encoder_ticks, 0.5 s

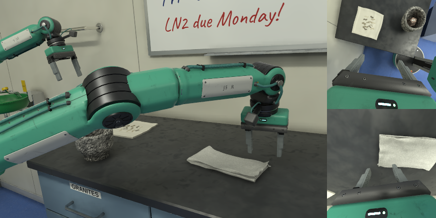R joints -49 125 16 37 141 -78 -39, 600 -795 910, 20 2 -98, -7 100 1, 64. L joints 118 15 -86 69 -60 93 -25, 620 -18 1106, 2 -31 -95, -100 -8 0, 100. Torso joints 427. Camera -113 -935 1228, 81 52 -26, 52 -85 -8
1490,3465,2228,2472,3651,1161,1604,64,3392,2219,1073,2830,1369,3111,1764,100,427

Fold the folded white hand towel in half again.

1539,3464,2213,2513,3629,1157,1630,64,3391,2219,1073,2829,1369,3111,1764,100,427
